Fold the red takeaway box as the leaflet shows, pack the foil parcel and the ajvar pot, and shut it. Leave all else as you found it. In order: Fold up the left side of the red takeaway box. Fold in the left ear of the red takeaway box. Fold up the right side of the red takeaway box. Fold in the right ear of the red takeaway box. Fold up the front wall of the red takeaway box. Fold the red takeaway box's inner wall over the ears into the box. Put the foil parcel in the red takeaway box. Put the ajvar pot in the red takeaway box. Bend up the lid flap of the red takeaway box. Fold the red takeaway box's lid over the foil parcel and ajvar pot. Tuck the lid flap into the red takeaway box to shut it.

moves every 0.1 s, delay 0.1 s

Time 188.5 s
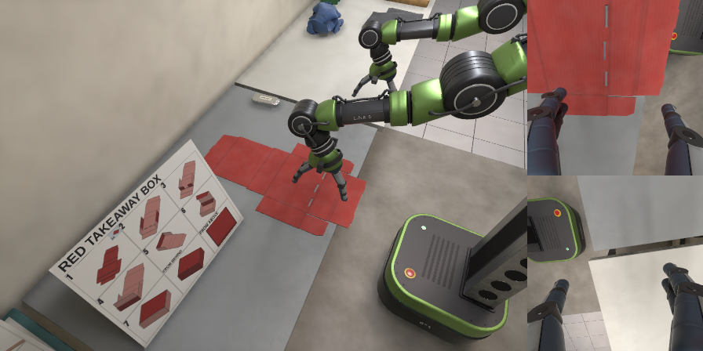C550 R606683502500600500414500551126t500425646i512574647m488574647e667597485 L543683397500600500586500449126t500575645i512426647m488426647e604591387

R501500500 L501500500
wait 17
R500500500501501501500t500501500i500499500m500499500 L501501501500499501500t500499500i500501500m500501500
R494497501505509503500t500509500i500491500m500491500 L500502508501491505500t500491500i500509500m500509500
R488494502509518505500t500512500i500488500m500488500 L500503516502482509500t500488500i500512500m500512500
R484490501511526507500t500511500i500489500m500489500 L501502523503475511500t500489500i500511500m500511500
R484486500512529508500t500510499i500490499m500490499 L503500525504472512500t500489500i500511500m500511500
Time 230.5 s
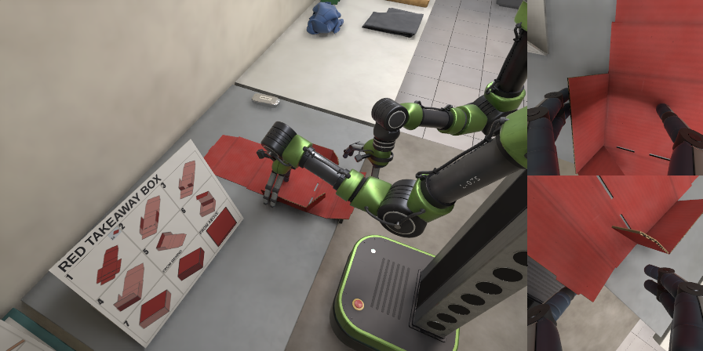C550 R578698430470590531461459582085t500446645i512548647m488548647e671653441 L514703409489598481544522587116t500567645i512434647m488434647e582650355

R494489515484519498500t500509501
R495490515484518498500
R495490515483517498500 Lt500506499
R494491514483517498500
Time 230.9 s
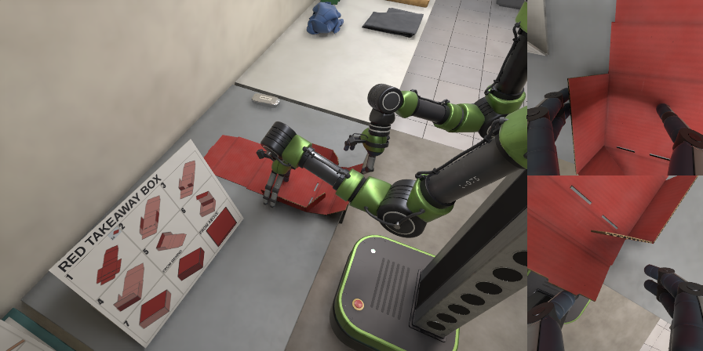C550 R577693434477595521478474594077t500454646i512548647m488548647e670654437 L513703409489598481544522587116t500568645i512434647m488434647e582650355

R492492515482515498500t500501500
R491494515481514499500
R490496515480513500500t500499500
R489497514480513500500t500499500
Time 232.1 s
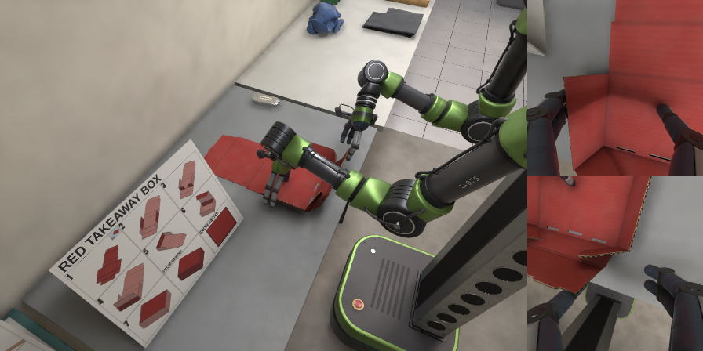C550 R572688442480596483511520597080t500451645i512548647m488548647e661655434 L513703409489598481544522587116t500567645i512434647m488434647e582650355

R495502504494502500500
R492502507489504500500
R489503510485506499500t500500501
R488503511484507499500 Lt500505500
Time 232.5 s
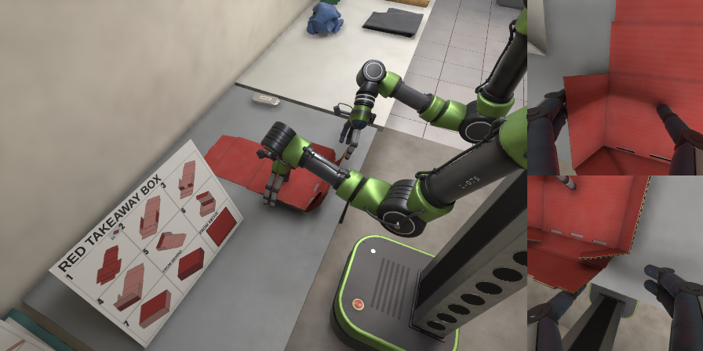C550 R570688443479595477513526596080t500451645i512548647m488548647e660655435 L514703409489598481544522587116t500567645i512434647m488434647e582650355

R487503511484507499500
R487503511484507499500
R487505509484506498500
R487507506484506497500
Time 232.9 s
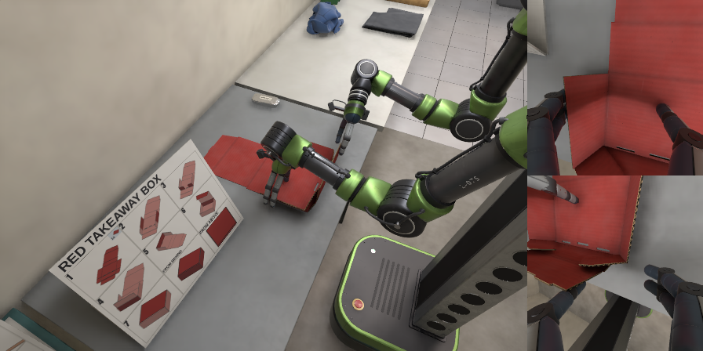C550 R567689446478590462521542588081t500450646i512548647m488548647e655655437 L514703409489598481544522587116t500567646i512434647m488434647e582650355

R487508504484505496500
R487509503485504496500t500502500
R490507503489503497500
hold
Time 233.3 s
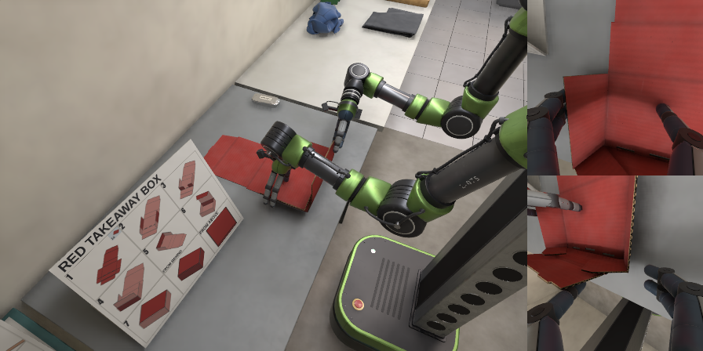C550 R563690446479583448527556579081t500450646i512548647m488548647e650655440 L514703409489598481544522587116t500567646i512434647m488434647e582650355

Rt500502500
hold
hold
Li500508500m500508500
Li500521503m500520503
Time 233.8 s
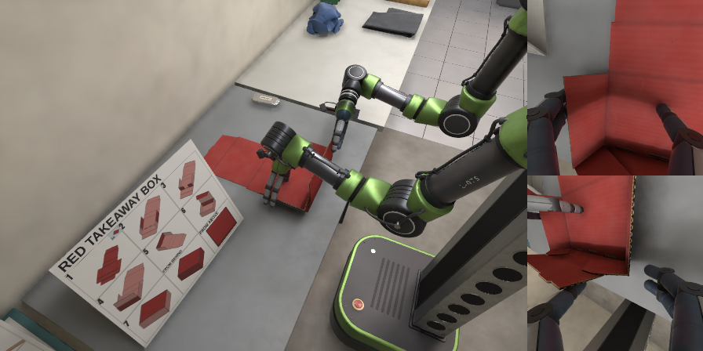C550 R562691446479581445528558576080t500451646i512548647m488548647e649655441 L514703409489598481544522587116t500567646i512434647m488434647e582650355

Li500525503m500525503
Li500524501m500524501
Li500524499m500524499
Rt500502499 Li500524497m500524497
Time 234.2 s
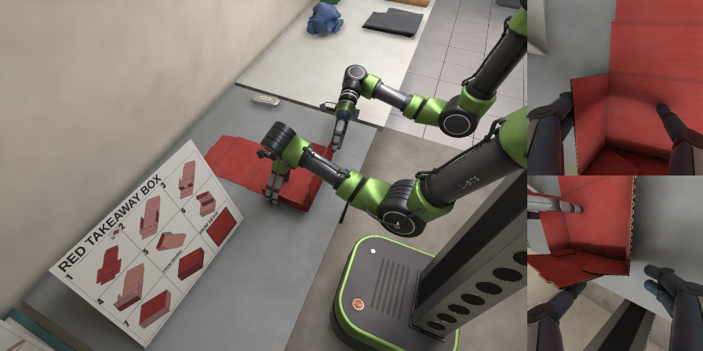C550 R562691446479581445528558576080t500451646i512548647m488548647e649655441 L513703409489598481544522587093t500568646i512457649m488457650e582650355

Li500523495m500523495
Li500523494m500523494
Li500520493m500519493
hold
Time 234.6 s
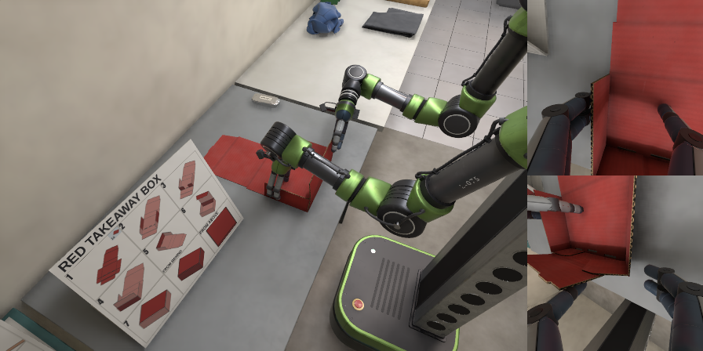C550 R562691446479581446528558576079t500452645i512548647m488548647e649655441 L513703409489598481544522587076t500571645i512478647m488478647e582650355

R499502501t500500501
hold
Rt500499501
hold
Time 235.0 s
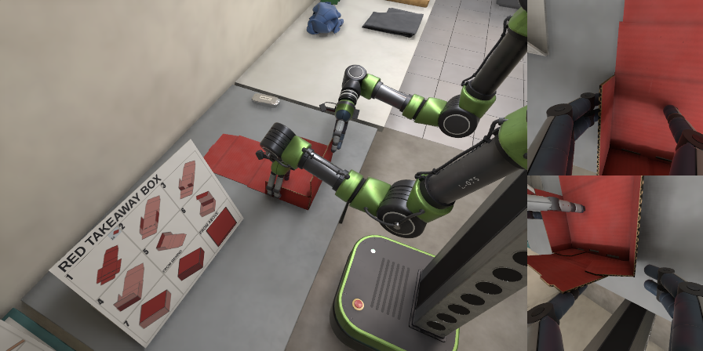C550 R562691446479581446528558576078t500453645i512548647m488548647e649655441 L513703409489598481543522587075t500577643i512484644m488484644e582650355

R497505498497501500500t500498500
R494510493493501502500
R492513489491502503500t500498500
R491512486493503503500
R490508485495503502500
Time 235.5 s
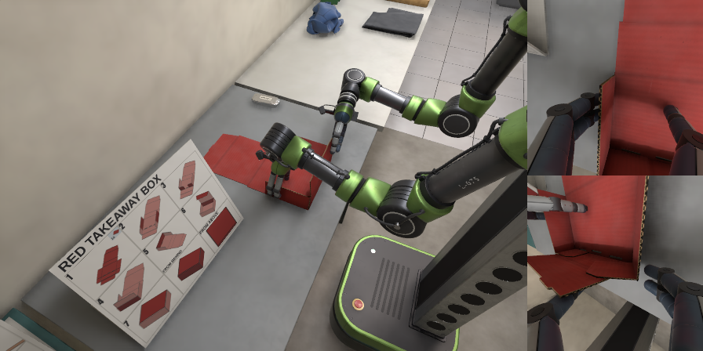C550 R561693444478578441527563573080t500451645i512548647m488548647e648655441 L513703409489598481543522587075t500577643i512484644m488484644e582650355

R490506484497503501500
R491504487498503500500
hold
Ri500498500
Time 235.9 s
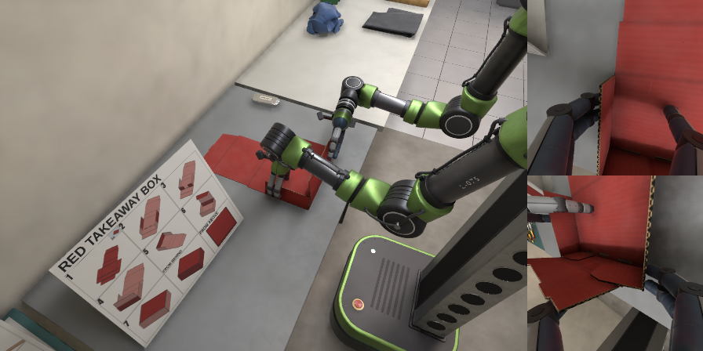C550 R558694439475575439528567569081t500451646i512549647m488548647e649655440 L513703409489598481543522587075t500577643i512484645m488484644e582650355

hold
Ri500497500
hold
hold
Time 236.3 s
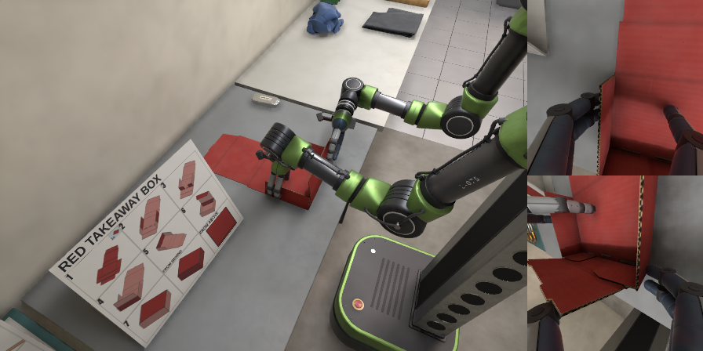C550 R558694438474574439529567569080t500451646i512549647m488548647e650655440 L513703409489598481543522587075t500577643i512484645m488484644e582650355

R497503500499508500500t500503500i500499500m500496500
R497503500498516501500t500512489m500488490
R497503500497523502500t500512488m500488489
R497503501496525502500t500513487i500499500m500490488
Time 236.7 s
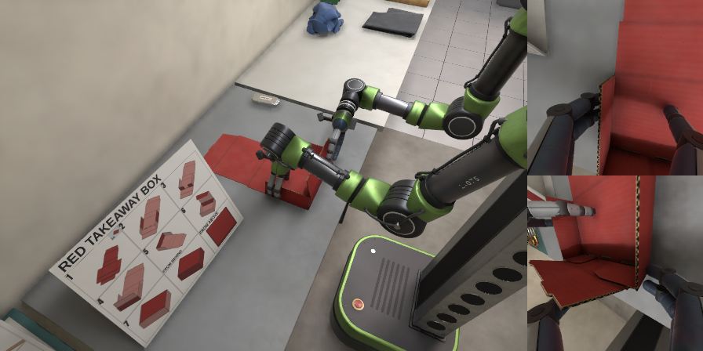C550 R558694438470574440533567566076t500454644i512550646m488543645e652655439 L513703409489598481543522587075t500577643i512485644m488485644e582650355

R496503502497526502500t500505504i500494501m500502506
R496503503497527501500t500502508i500488500m500503507
R495502503498527501500t500505501m500499500
R494503502499527500500m500495495
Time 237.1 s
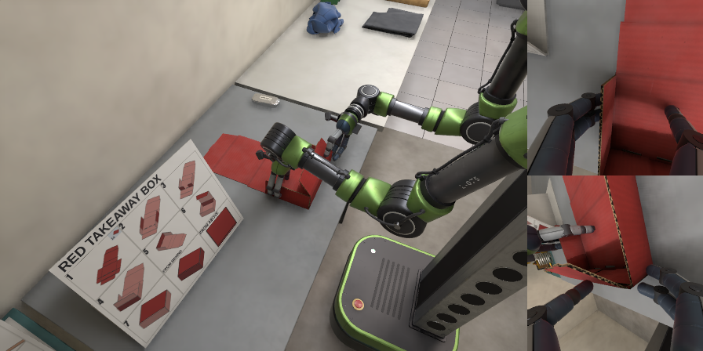C550 R557694438453571448547570553064t500462639i512549646m488538642e663654432 L513703409489598481543522588075t500578642i512486644m488486644e582650355

R493504502502525496500
R493506502504523492500
R493508502506520487500
R493509501508518485500
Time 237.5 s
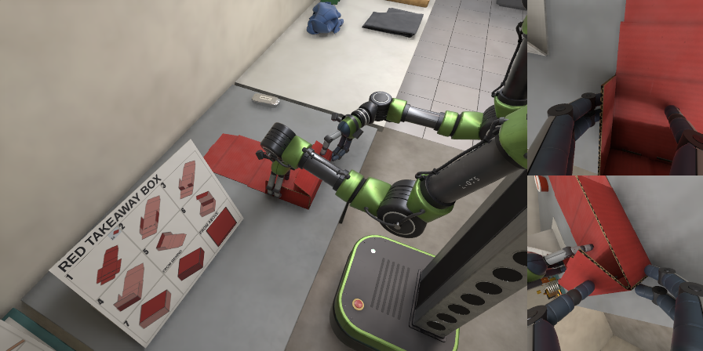C550 R555695439443573463562568540058t500465636i512547646m488533637e673653428 L513703409489598481543522588075t500578642i512486644m488486644e582650355

R493510500509513482500
R494511500510509480500
R494512500510506478500
R495514500510504476500
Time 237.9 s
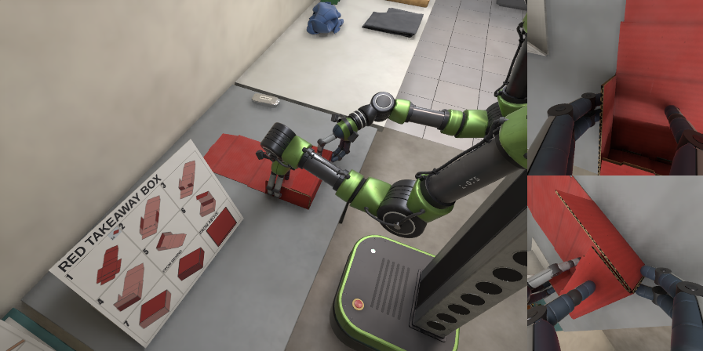C550 R553697439453586479578552535055t500466635i512543646m488533637e675652431 L513703409489598481543522588075t500578642i512486644m488486644e582650355

R496514500510503476500t500502500i500499500
R497515500510502475500
R498516501510501475500
R499516501509501476500
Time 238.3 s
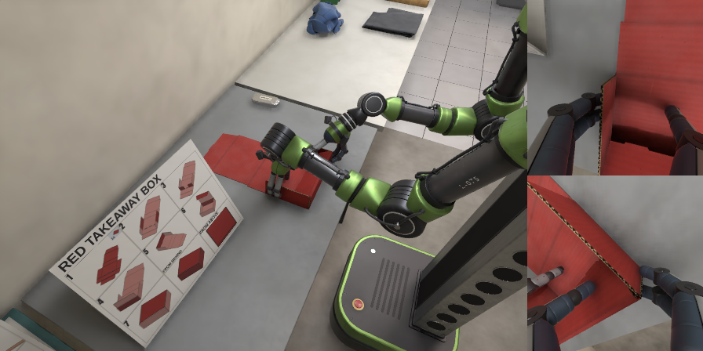C550 R553701439475596490589527536054t500466635i512541646m488533637e667654435 L513703409489598481543522588075t500578642i512486644m488486644e582650355

R500513501507501482500t500501500i500498500
Ri500498499m500500499
hold
Rt500501499
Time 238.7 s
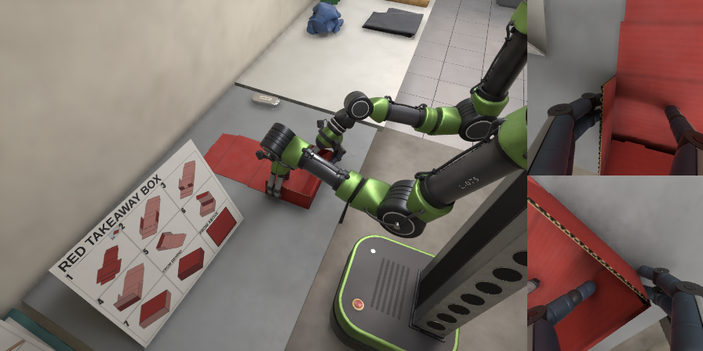C550 R553704439496600499593505537053t500466635i512540646m488533637e657655437 L513703409489598481543522588075t500578642i512486644m488486644e582650355

hold
Rm500500499
Rt500502499i500499499
hold
Rm500499499
Rt500502499
hold
R501503502500499499500i500500499
R503505504500495499500
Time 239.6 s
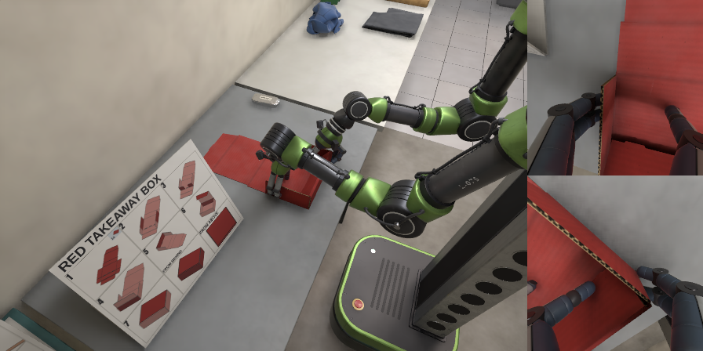C550 R553705440497600499593503537052t500466634i512537644m488532635e656655437 L513703409489598481543522588075t500578642i512486644m488486644e582650355

R506507506501491498500t500503499
R507509508501488498500
R508509509501488497500m500500499
R507507507501487497500
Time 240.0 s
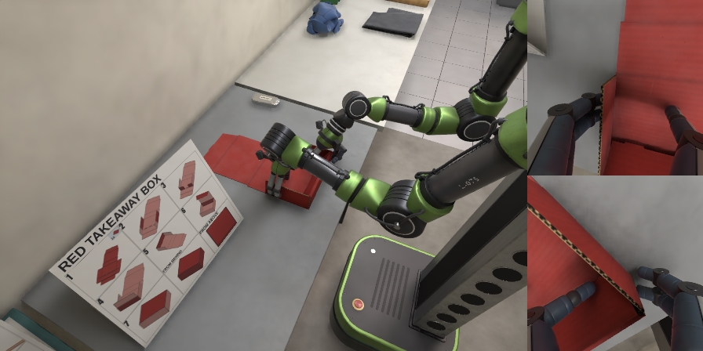C550 R555706441499600500589501545051t500466633i512537643m488532635e656655437 L513703409489598481543522588075t500578642i512486644m488486644e582650355

R507505506502487497500t500502499
R507504504502487497500
R507504504502488497500t500503499i500499499m500499500
R508504504501488498500t500504498i500498499m500498499
